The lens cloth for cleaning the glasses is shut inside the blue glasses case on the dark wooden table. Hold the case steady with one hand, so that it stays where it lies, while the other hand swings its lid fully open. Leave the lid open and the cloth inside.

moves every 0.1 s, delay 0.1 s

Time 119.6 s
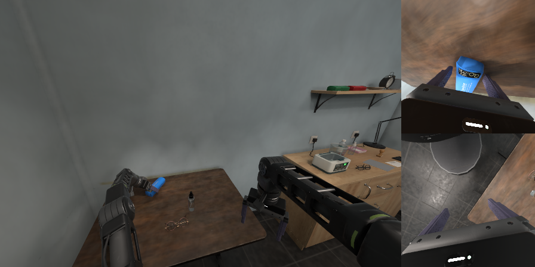C521 R554631334500600500414500552110e562558249 L412684438532583546408515537078e426609332

L500498499500500500460
L500499499500500500460
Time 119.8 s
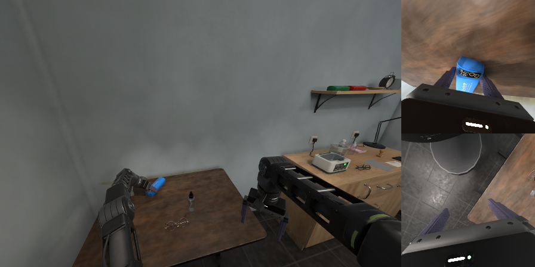C521 R554631334500600500414500552110e562558249 L412683438532583546409515537065e426609332

L500499499500500500490
L500499499500500500490
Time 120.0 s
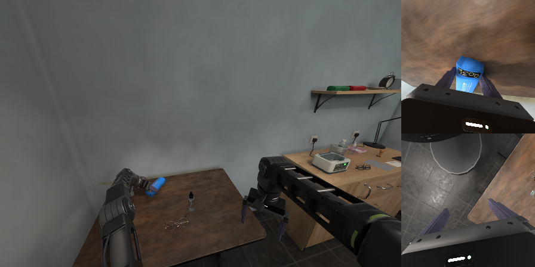C521 R554631334500600500414500552110e562558249 L412683438533583546409515537065e426609332

L501499498500500500490
hold
